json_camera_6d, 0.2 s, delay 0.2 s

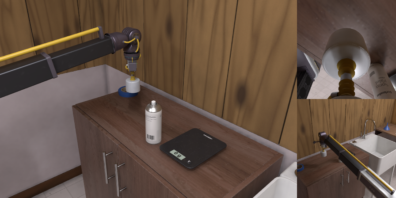R -70 -86 1133, 1 90 43, 99 -5 9, 0. Camera 1461, -1 -90 -43
{"arm": {"position": [-0.070, -0.086, 1.133], "rotation": [-0.105, -0.428, 0.898, 0.995, -0.051, 0.091], "gripper": 0.000}}

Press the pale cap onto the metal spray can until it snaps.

{"arm": {"position": [-0.035, -0.099, 1.043], "rotation": [-0.104, -0.427, 0.898, 0.995, -0.052, 0.091], "gripper": 0.000}}
